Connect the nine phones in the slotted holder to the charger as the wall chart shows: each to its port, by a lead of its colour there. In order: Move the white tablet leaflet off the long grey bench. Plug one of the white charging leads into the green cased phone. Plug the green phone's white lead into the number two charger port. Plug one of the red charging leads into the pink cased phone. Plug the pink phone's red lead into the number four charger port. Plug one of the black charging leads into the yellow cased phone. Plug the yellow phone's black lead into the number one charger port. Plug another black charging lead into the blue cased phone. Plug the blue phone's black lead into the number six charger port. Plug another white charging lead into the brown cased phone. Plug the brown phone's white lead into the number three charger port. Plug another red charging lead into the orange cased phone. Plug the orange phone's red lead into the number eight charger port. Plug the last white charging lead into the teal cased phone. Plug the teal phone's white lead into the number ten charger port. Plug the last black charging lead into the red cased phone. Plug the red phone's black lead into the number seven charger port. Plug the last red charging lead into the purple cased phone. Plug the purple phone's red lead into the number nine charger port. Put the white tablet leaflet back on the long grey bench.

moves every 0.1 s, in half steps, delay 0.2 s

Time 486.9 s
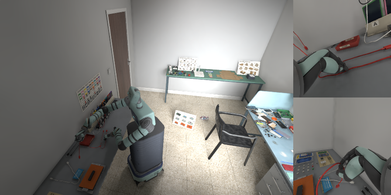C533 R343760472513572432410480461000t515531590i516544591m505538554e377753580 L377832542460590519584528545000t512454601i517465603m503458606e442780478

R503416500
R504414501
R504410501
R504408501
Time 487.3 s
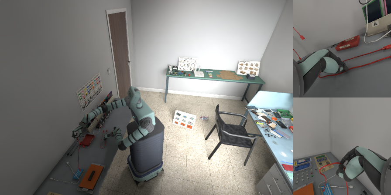C533 R343743471512572431409480463000t514531590i516544591m505538554e377742577 L377832542460590519584528545000t512454601i517465603m503458606e442780478

R504408501
R504410501
R504412501
R504428501
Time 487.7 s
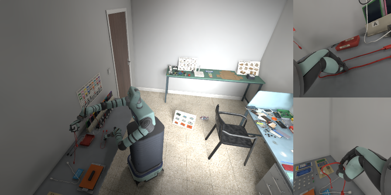C533 R343724471512572432409480463000t515531590i516544591m505538554e380730573 L377832542460590519584528545000t512454601i517465603m503458606e442780478

R504448501
R503472500
R502490501
hold
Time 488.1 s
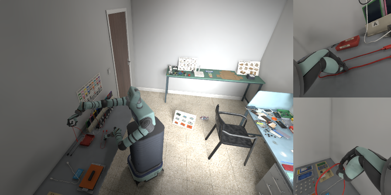C533 R343710471512572432409480463000t515531590i516544591m505538554e383722569 L377832542460589519584528545000t512454601i517465603m503458606e442780478

hold
hold
hold
hold
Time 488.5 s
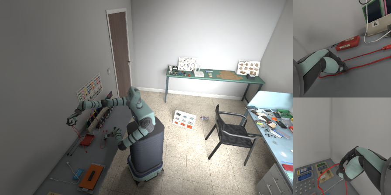C533 R343710471512572432409480463000t515531590i516544591m505538554e383722569 L377832542460590519584528545000t512454601i517465603m503458606e442780478

R505498504
hold
hold
hold
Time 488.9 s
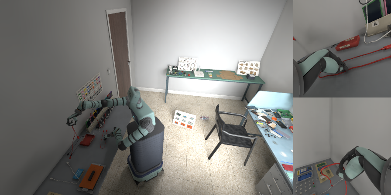C533 R343710471512572431409480463000t515531590i516544591m505538554e383722570 L377832542460590519584528545000t512454601i517465603m503458606e442780478

hold
R504478501 L503480500
R504458501 L503456500
R504450501 L503428500e490474484
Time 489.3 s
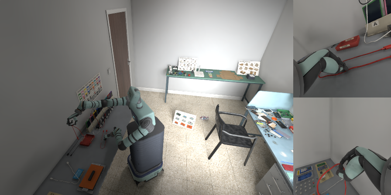C533 R343709472512572432409480463000t515531590i516544591m505538554e383721569 L377832542460590519585528545000t512454601i517465603m503458606e442780478

R506454499 L503406492t505478486i498515491m501512492e487464477
R506472499 L511398473497500498500t504489493i499506496m501506495e494460462
R507490498 L519400451494498498500t502510501i501488503m500492499e504456447
R510498497 L526412429491496498500t501523503i501480503m500486500e515456436
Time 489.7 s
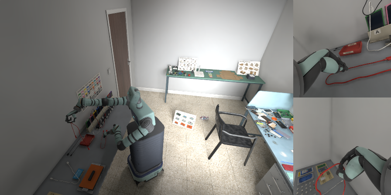C533 R344700471512572432409480463000t514531590i516544591m505538554e387714566 L377815541460590519585528545000t512454601i517465603m503458606e440773472

R514498496 L530422414490496497500t501527504i501479503m500483501e527456427
R517498491 L534430409490496497500m500488501e534452425
R522498489 L534430409490496497500i501484503m500494500e540446427
R526498487 L532430408488498496500i499493501e546444429
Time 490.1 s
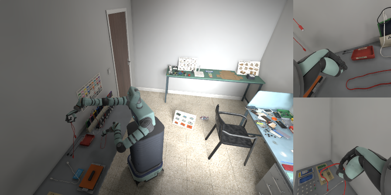C533 R345700470512572431409480463000t514531590i516544591m505538554e388714565 L383797524461591513584529545010t511470603i518451604m503444606e445764457

R527498486 L532432408488496496500m500499500e553440430
R532498482 L533432407490496497500e561438436
R535496482 L533430407488496496500e570436441
R537496479 L534430409488496496500e575436447
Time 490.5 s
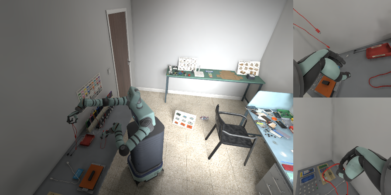C533 R350700466512572431409480463000t514531590i516544591m505538554e389714563 L390782503463593505584531545027t513481604i518441606m503441605e457751441

R539496477 L534430409491496495500
R536498480 L534430409490496497500
R535498482 L533430411488496496500
R531498484 L533432411488496496500
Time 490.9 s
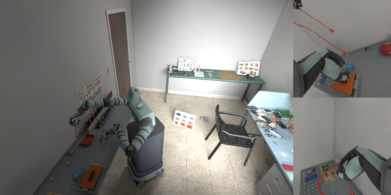C533 R358700460512572432409480463000t514531590i516544591m505538554e393713560 L397768482466594497584532544028t513481604i517440606m503441605e476737431

R527498486 L531432412490496497500
R523498490 L529436418491496498500
R519496492 L526442429492498497500
R515496494 L520456447492498497500
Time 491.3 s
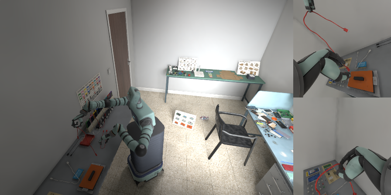C533 R364700456512572432409480463000t514531590i516544591m505538554e395713557 L404753461468594489583534544028t513481604i517440606m503441605e496727427

R512498497 L513470467
R508498499 L507484485
hold
R505496504
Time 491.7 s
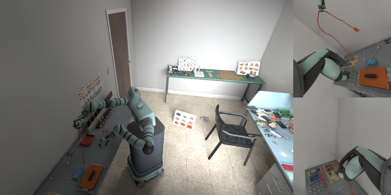C533 R367700454512572432409480463000t514531590i516544591m505538554e397712555 L408745450469594485584534543028t513481604i517440606m503441605e503724428

hold
R502498504
hold
hold
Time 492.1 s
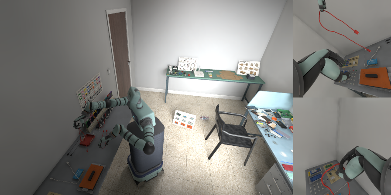C533 R367700453512572432409480463000t514531590i516544591m505538554e397712555 L408745450470594485583534543028t513481604i517440606m503441605e503724428

hold
R502496507 L501496506
R501496508 L499496507
hold
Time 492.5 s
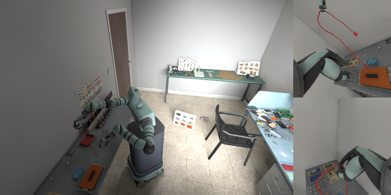C533 R367700453512572432409480463000t514531590i516544591m505538554e397712555 L408745450470594485583534543028t513481604i517440606m503441605e503724428

hold
hold
hold
Le502484504
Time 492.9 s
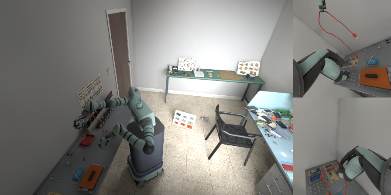C533 R367700454512572432409480463000t514531590i516544591m505538554e397712555 L407745451470594485583534543028t513481604i517440606m503441605e503724428

Le507470508
R502498507 Le508466509
L502496504e507466511
Le507468511
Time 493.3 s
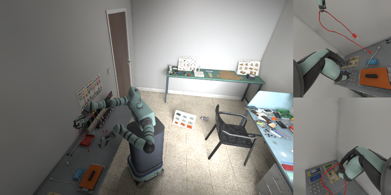C533 R367700454512572432409480463000t514531590i516544591m505538554e397712555 L407745451470594485583534543028t513481604i517440606m503441605e504719429

Le504472511
hold
hold
hold
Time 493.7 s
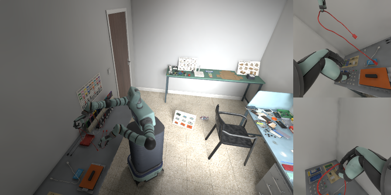C533 R367700454512572432409480463000t514531590i516544591m505538554e397713555 L407745451469594485583534543028t513481604i517440606m503441605e506713431

L490506513492498494500
L475518521486496486500
L459528532479494475500
L448536540472494468500e370482525
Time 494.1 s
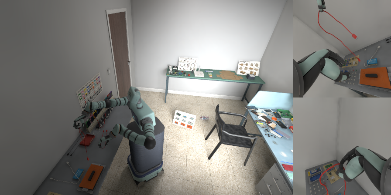C533 R368700454512572432409480463000t514531590i516544591m505538554e397713555 L406747452473594481584533543028t513481604i517440606m503441605e499712431

L441534545467492464500
L444526548466492463500
L450518547464492461500
L452512544464492461500
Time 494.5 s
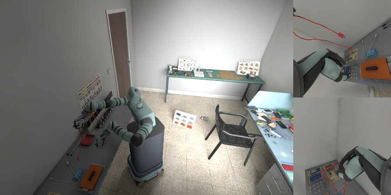C533 R367700454512572432409480463000t515531590i516544591m505538554e397713555 L395755459498592460588520542028t513481604i517440606m503441605e470708440

L453510537464492461500
L450512527464492461500
L444518512461494466500
L440522496457498471500
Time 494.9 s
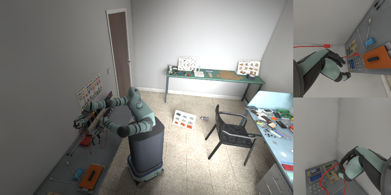C533 R367700454512572432409480463000t515531590i516544591m505538554e397712555 L385758466527574438589505545028t513481604i517440606m503441605e447706460

L440526476459500475500
L444528461462500480500
L460522463468502485500
L477514474477502490500
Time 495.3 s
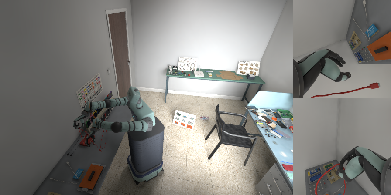C533 R367700454512572431409480463000t515531590i516544591m505538554e397713555 L372762463542544421588499547028t513481604i517440606m503440605e434718475

L490506487
hold
hold
hold
